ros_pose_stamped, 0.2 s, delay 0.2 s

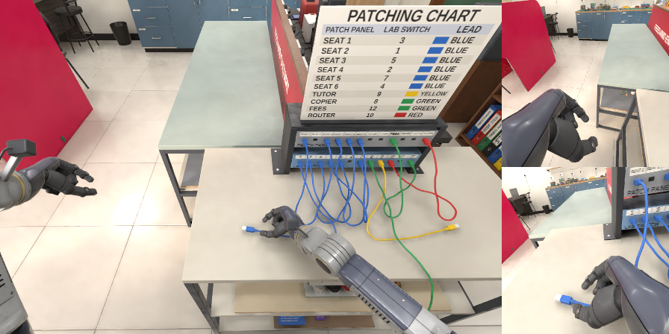R 465 -42 861, 14 70 -70, 98 -19 0, 15, tips 15 26 124, 16 68 126, 7 44 75, -10 40 66, -22 39 59. L 457 370 1063, 28 -45 -85, -85 -53 0, 15, tips 15 -26 124, 15 -68 126, 6 -43 74, -10 -40 66, -21 -39 60. Base. Head 0 47. Camera 112 1 1493, 68 0 -73, 0 -100 0
right_pose: {position: {x: 0.4646, y: -0.0419, z: 0.8608}, orientation: {x: -0.712, y: -0.588, z: -0.298, w: 0.244}}
right_gripper: {position: 0.0151}
right_thumb: {thumb_x: 0.0153, thumb_y: 0.0256, thumb_z: 0.1244}
right_index: {index_x: 0.0156, index_y: 0.0676, index_z: 0.1258}
right_middle: {middle_x: 0.0066, middle_y: 0.0439, middle_z: 0.0747}
right_ring: {ring_x: -0.0100, ring_y: 0.0405, ring_z: 0.0659}
right_little: {little_x: -0.0216, little_y: 0.0388, little_z: 0.0594}
left_pose: {position: {x: 0.4567, y: 0.3698, z: 1.0627}, orientation: {x: 0.842, y: -0.464, z: 0.242, w: 0.134}}
left_gripper: {position: 0.0152}
left_thumb: {thumb_x: 0.0153, thumb_y: -0.0256, thumb_z: 0.1241}
left_index: {index_x: 0.0153, index_y: -0.0684, index_z: 0.1256}
left_middle: {middle_x: 0.0064, middle_y: -0.0432, middle_z: 0.0745}
left_ring: {ring_x: -0.0097, ring_y: -0.0400, ring_z: 0.0661}
left_little: {little_x: -0.0212, little_y: -0.0393, little_z: 0.0599}
base: {forward: 0.0000, left: 0.0000, turn_left: 0.000}
head: {pan: -0.001, tilt: 0.820}

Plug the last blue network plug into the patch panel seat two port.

right_pose: {position: {x: 0.4666, y: -0.0343, z: 0.8574}, orientation: {x: -0.712, y: -0.587, z: -0.298, w: 0.243}}
right_gripper: {position: 0.0152}
right_thumb: {thumb_x: 0.0155, thumb_y: 0.0256, thumb_z: 0.1244}
right_index: {index_x: 0.0155, index_y: 0.0678, index_z: 0.1258}
right_ring: {ring_x: -0.0101, ring_y: 0.0407, ring_z: 0.0658}
right_little: {little_x: -0.0213, little_y: 0.0387, little_z: 0.0595}
left_pose: {position: {x: 0.4568, y: 0.3699, z: 1.0626}, orientation: {x: 0.842, y: -0.464, z: 0.242, w: 0.134}}
left_gripper: {position: 0.0155}
left_thumb: {thumb_x: 0.0154, thumb_y: -0.0255, thumb_z: 0.1241}
left_index: {index_x: 0.0151, index_y: -0.0677, index_z: 0.1256}
left_middle: {middle_x: 0.0063, middle_y: -0.0433, middle_z: 0.0746}
left_ring: {ring_x: -0.0104, ring_y: -0.0400, ring_z: 0.0661}
left_little: {little_x: -0.0210, little_y: -0.0393, little_z: 0.0601}
head: {pan: -0.004, tilt: 0.819}
